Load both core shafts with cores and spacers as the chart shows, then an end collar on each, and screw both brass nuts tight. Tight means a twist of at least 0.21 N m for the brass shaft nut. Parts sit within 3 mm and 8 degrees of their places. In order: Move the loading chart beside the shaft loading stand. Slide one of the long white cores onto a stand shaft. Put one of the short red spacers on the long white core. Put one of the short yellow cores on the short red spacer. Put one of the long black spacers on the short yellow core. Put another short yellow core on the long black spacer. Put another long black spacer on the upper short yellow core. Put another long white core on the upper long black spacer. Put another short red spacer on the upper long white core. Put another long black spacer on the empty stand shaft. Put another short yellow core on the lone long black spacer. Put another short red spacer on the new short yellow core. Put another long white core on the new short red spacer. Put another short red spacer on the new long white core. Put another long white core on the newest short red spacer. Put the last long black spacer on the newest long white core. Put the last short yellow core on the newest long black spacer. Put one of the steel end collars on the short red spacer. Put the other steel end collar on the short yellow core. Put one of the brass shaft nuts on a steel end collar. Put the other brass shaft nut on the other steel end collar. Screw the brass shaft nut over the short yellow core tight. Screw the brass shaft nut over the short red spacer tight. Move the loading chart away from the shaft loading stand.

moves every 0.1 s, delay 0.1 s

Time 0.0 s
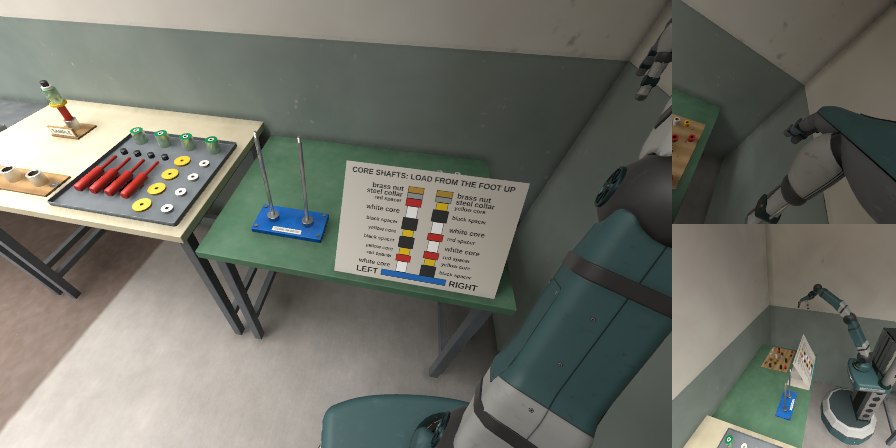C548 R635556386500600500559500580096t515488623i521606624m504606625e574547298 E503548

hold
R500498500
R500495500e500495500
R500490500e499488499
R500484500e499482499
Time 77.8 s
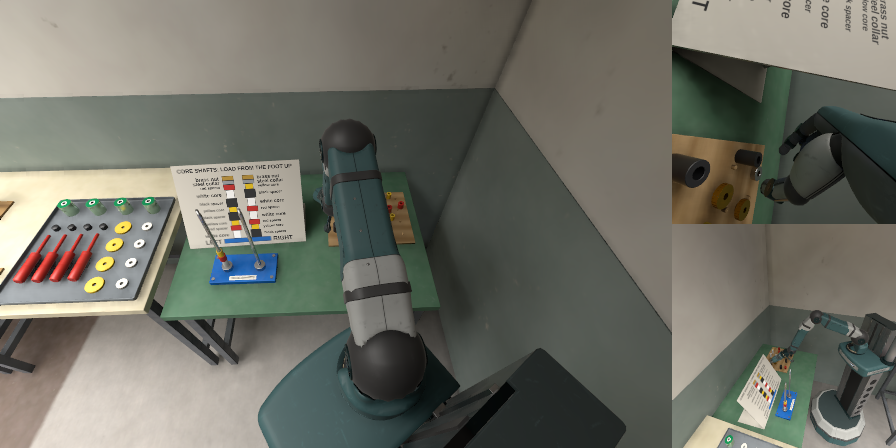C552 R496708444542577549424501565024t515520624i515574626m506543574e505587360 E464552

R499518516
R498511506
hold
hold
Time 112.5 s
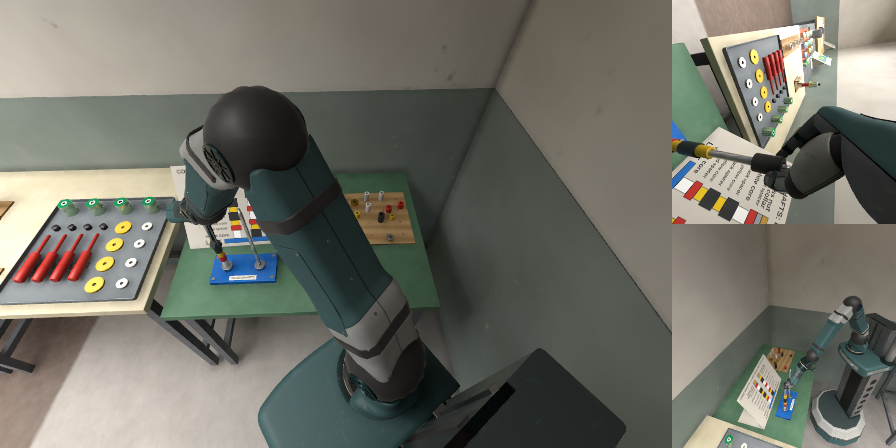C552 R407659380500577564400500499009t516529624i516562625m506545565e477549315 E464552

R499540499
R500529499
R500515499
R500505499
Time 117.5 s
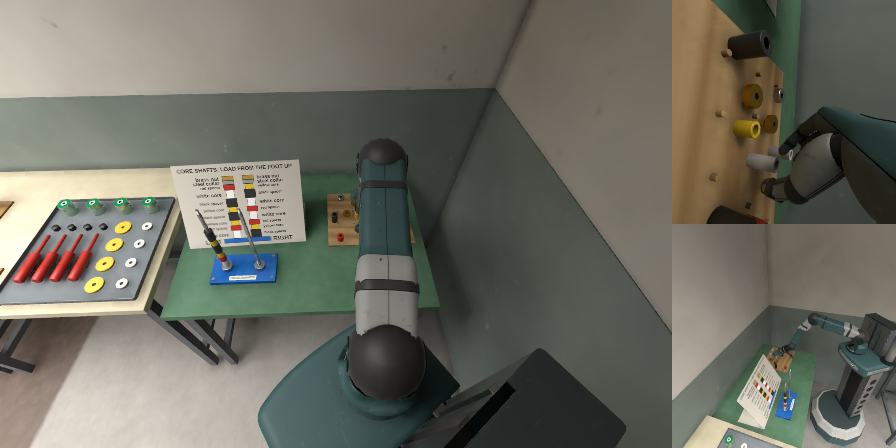C552 R530719447551576540438500579023t515521625i516573626m506544574e522598364 E464552

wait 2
R500500500
Rt500506500i499494500
hold
Rt500506500i500493500
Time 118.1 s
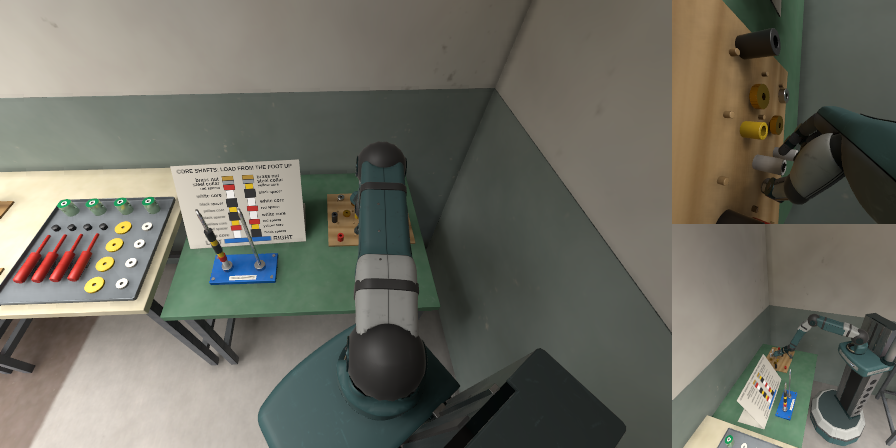C552 R530720447551576540438500579019t515523625i515570626m506544574e521599365 E464552

Rt500505500i500493500
Rt500505500i500493500
Rt500505500i501493500
Rt500505500i501493500
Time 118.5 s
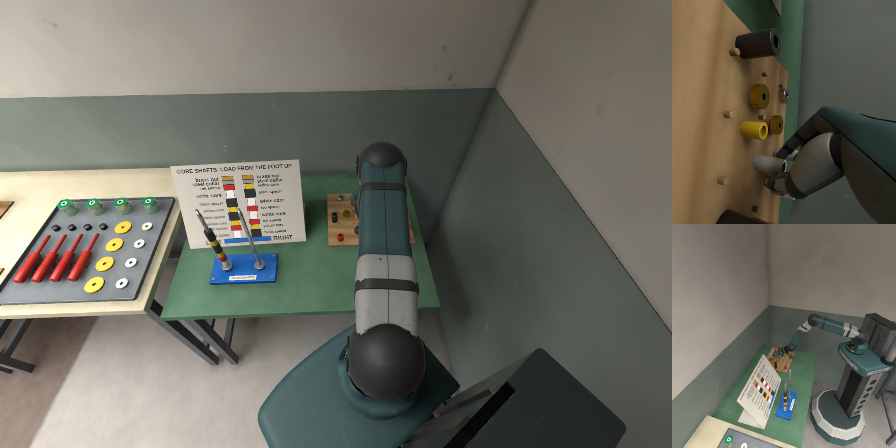C552 R530720447551576540438500579008t515530625i515562626m506544574e522599365 E464552

Rt500501499i500497499
Rt501505498i501494497m500500498
Rt501507498i501493497m500500497
R500498500t501508498m500500497
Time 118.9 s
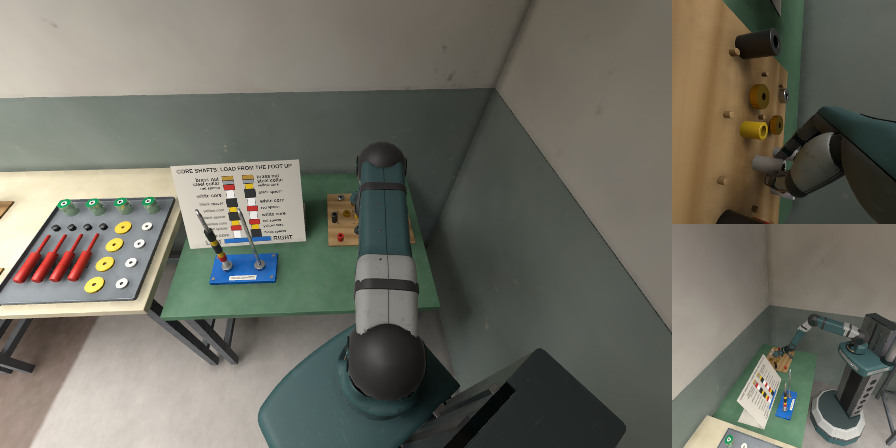C552 R530720447551576540438500579006t515530624i516559625m506544573e522599365 E464552

R499487499m500500497
R496475498m500500497
R487464493500498500500m500500497
R476460487500496500500
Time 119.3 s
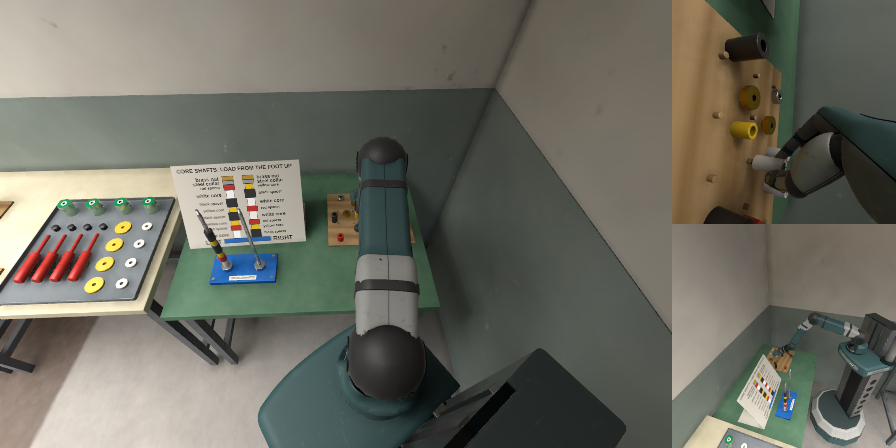C552 R528713447550576540438500578006t515531624i516559625m506544570e520590362 E464552

R467461482500494500500m500500497
R461465478499493500500
R458469476499492500500
R456471476500492500500
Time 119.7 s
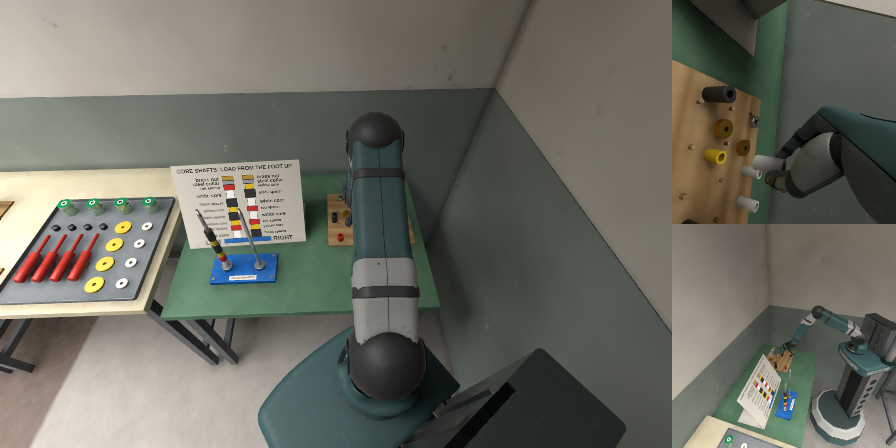C552 R514697439547576544431500572006t515531624i516559625m507544567e513574355 E464552

R456473476500491500500
R455473475499491500500
R455474475499491500500
R454473476500491500500
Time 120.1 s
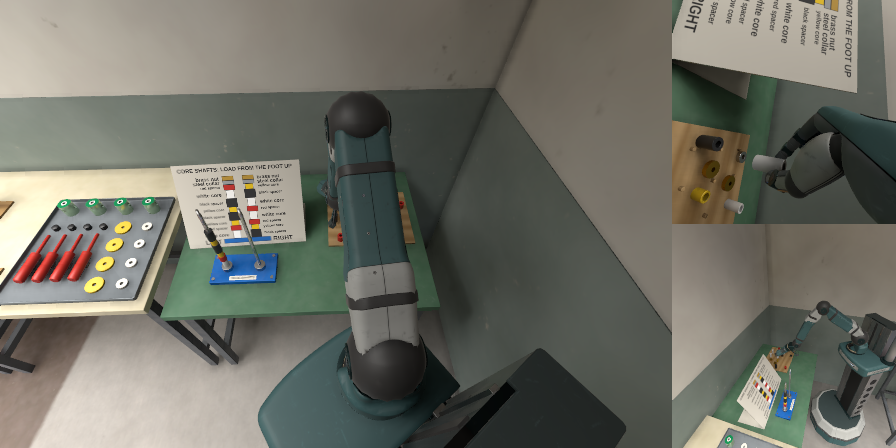C552 R496685428541576550422500563006t515531624i516559625m507544566e505562346 E464552

R454474476500490500500
R454474475500490500500
R454474475499490500500
R454473476499490500500
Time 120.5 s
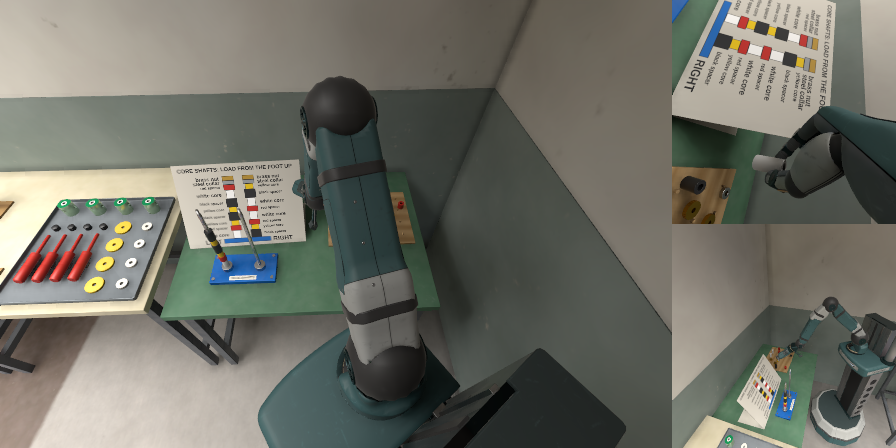C552 R477674418533576556414500551006t515531624i516559625m507544566e499553336 E464552

R454473476500490501500
R454473474500490501500
R455473474500489500500
R455472475500489500500
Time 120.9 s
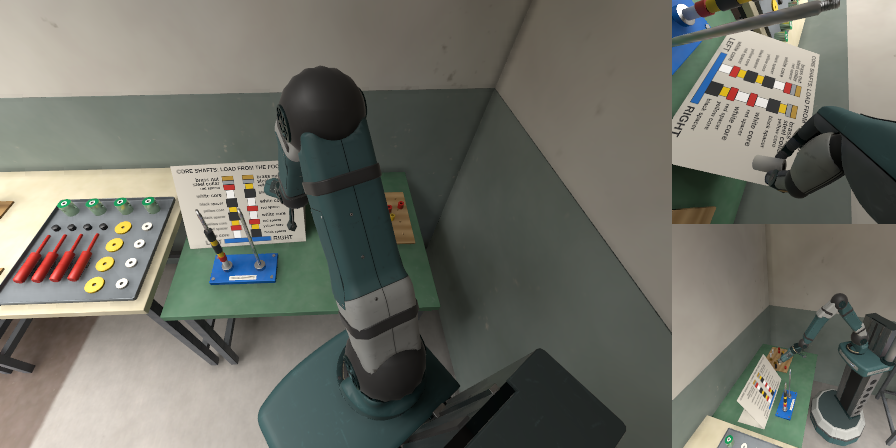C552 R458663408525576560408500538006t515531624i516559625m507544566e495546324 E464552

R455472475499490500500
R455472475499490500500
R455473475500490500500
R454474475500490500500
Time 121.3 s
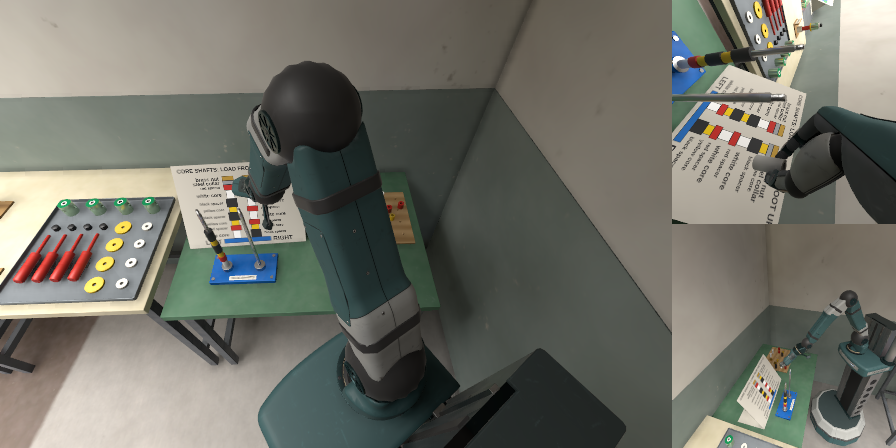C552 R440651398516576563403501524006t515531624i516559625m507544566e494541314 E464552

R454475474500490500500
R453476474500490501500
R453480473500490501500
R455484475500490500500
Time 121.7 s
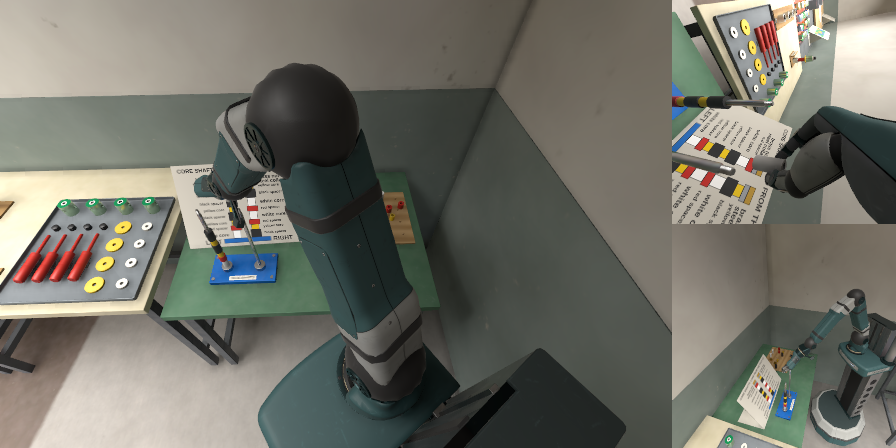C552 R421641388506576564400500509006t515531624i516559625m507544566e492538307 E464552

R464494479500492500500
R474503484499495500500
R485505491
R494503496500499501500
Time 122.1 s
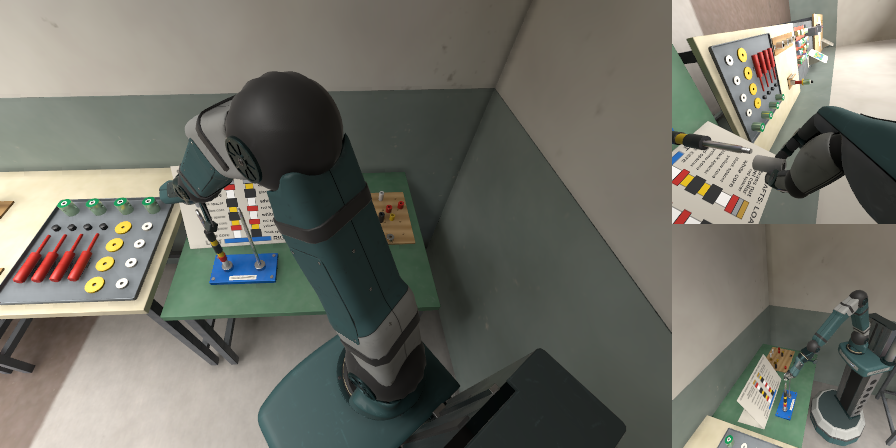C552 R408639380500577564400501499006t515531624i516559625m507544566e488540306 E464552

hold
hold
hold
R500502500
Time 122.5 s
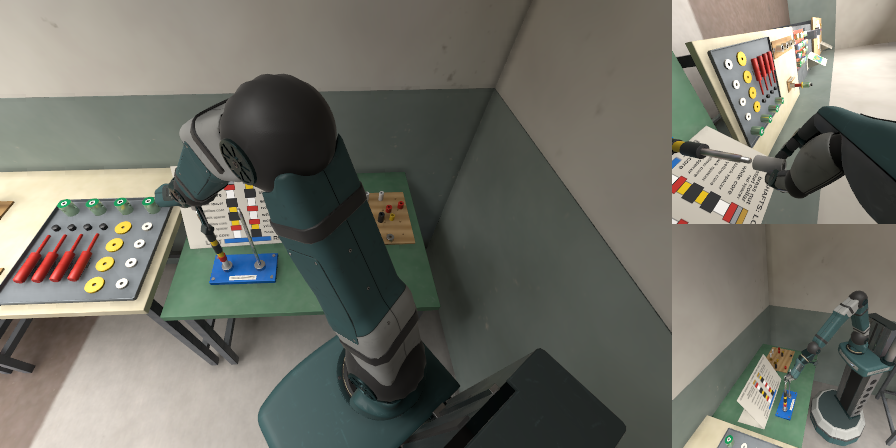C552 R407640379499576564400500499006t515531624i516559625m507544566e488540306 E464552

R500503500
R499504500
R499505500
R499505501
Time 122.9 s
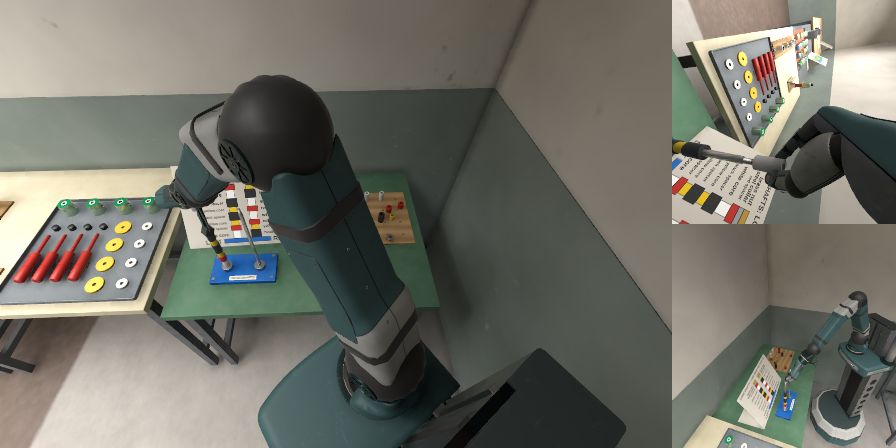C552 R407641379499577564400500499006t515531624i516559625m507544566e487540307 E464552

R500505500
R500505500
R500505500
hold
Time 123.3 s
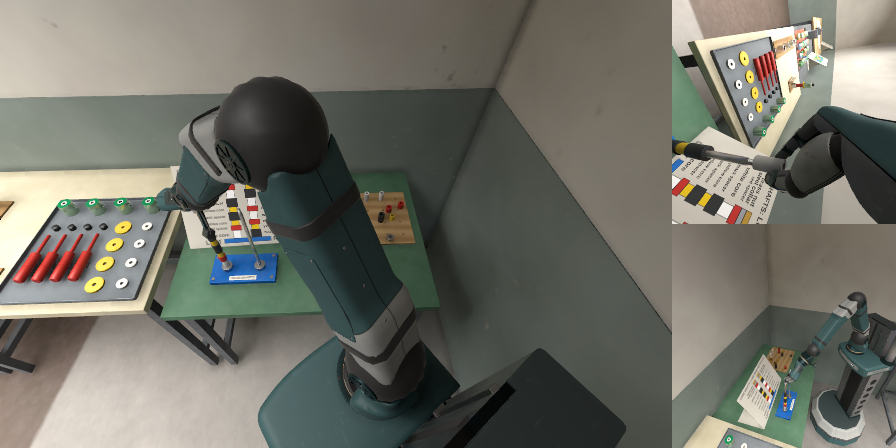C552 R407643380499577564400500499006t515531624i516559625m507544566e486541308 E464552

hold
hold
R500511499
R500523499
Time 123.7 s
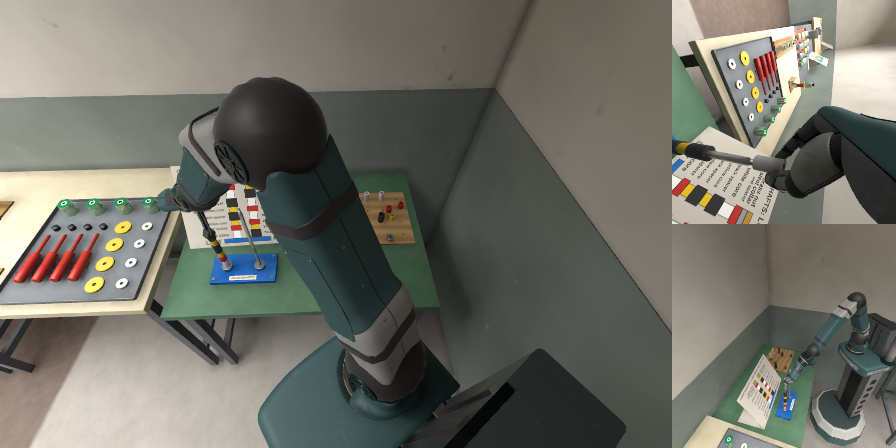C552 R407645380499577564400500499006t515531624i516559625m507544566e485542308 E464552

R500536500501500500500
R500543500
R501540499t503507499i501495499m500500499
R500530499500500500500
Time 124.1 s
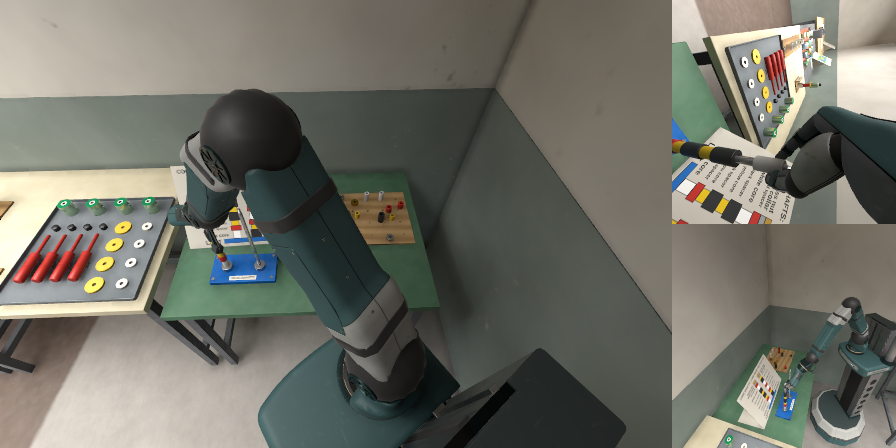C552 R407661379499576565400500499006t515531624i516560625m507544566e478548314 E464552

R500515499
R500505499
hold
hold
Rt501505499i500495499
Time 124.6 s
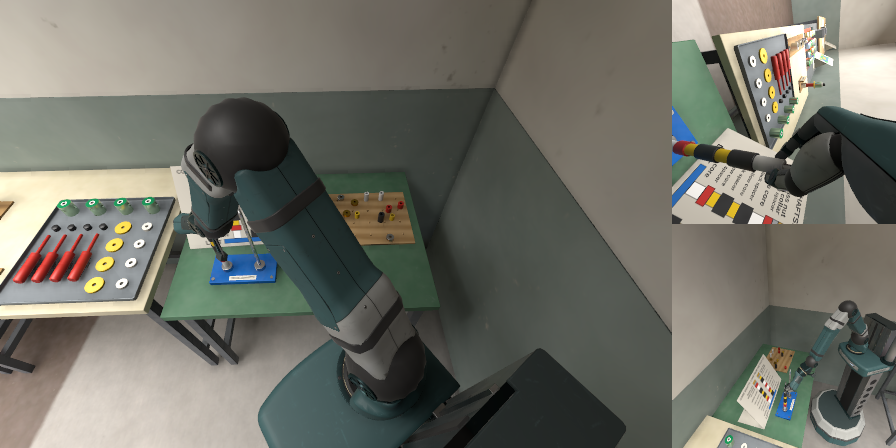C552 R407665379499576565400500499006t516531625i516560626m507544566e475550316 E464552

R500500498t500502500i500498500
Rt500499500i500501500
R500500496t501497500i500503500
R501500488500498500500t501495500i500505500
R502500478500497500500t501487499i500514499m500500502
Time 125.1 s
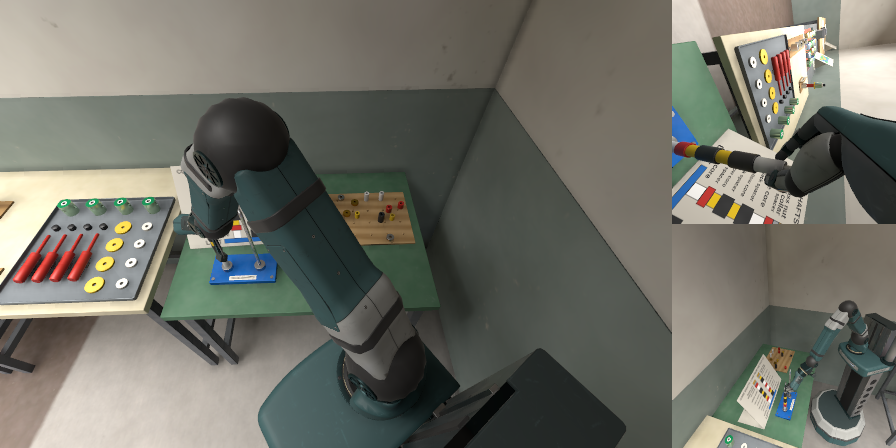C552 R407665378498576565400500498009t515529625i516562626m507544565e476550315 E464552

R506501466500495500500t500491499i500512499m500500504
R513503458500495500500i500507499m500500504
R525507463t499499500m500500506
R536511475500500500500
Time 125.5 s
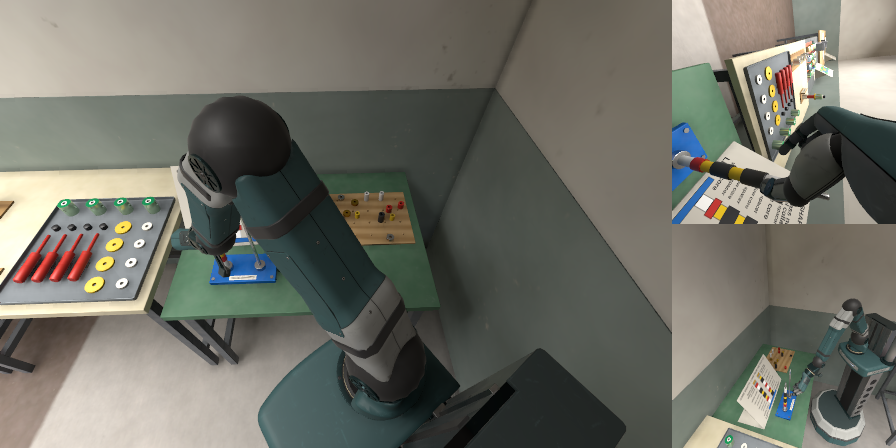C552 R411666364494576565400499492024t516520624i515574625m507544569e478546310 E464552

R545514490500504500500m500500504
R549516503500508500500
R550516513499510500500
R549515519500512499500
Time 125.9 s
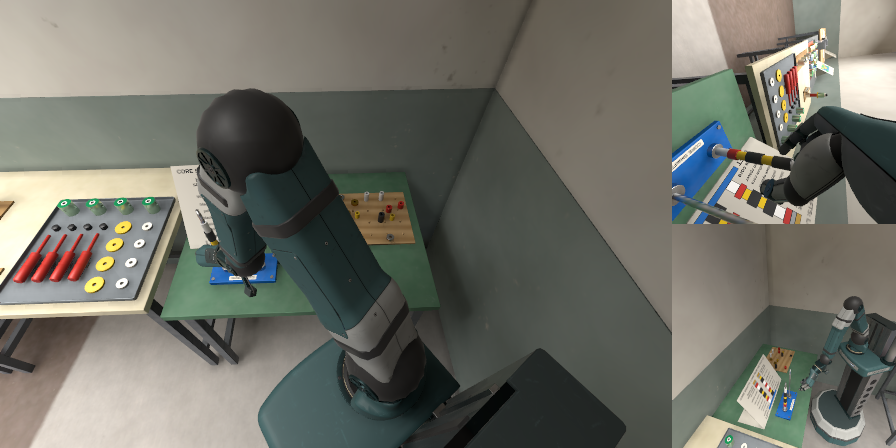C552 R430672361499576565400499499024t515519624i516574625m507544574e481546313 E464552

R549514524500512499500
R549514527500513499500
R548514529500514500500
R547514530500514500500
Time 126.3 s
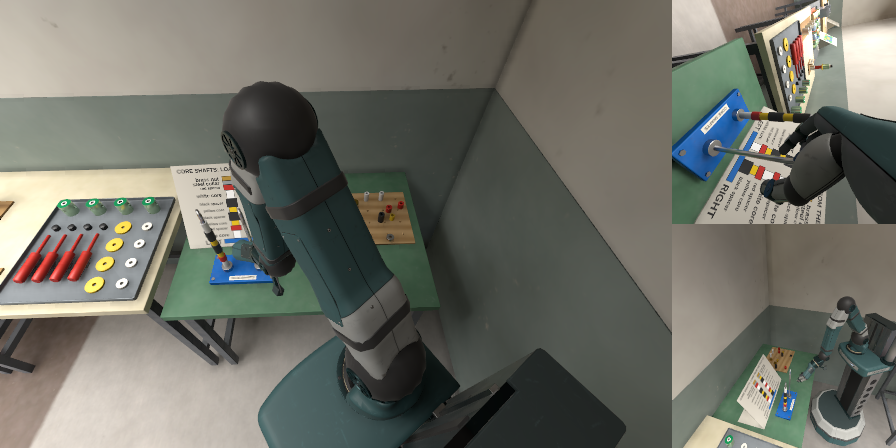C552 R450678370511576564401499517024t515519624i516574625m507544574e485549323 E464552

R546513531500514499500
R546514532500514499500
R546514532501514499500
R546513533501514500500
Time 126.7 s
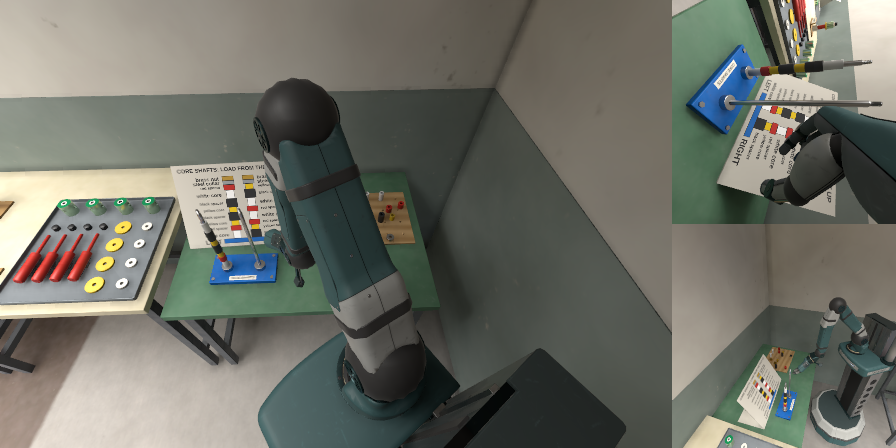C552 R469684382523577560407500536024t515519624i516574625m507544574e491554334 E464552

R546513533500513500500
R545513533500513499500
R544513534500512499500
R544512535500512500500
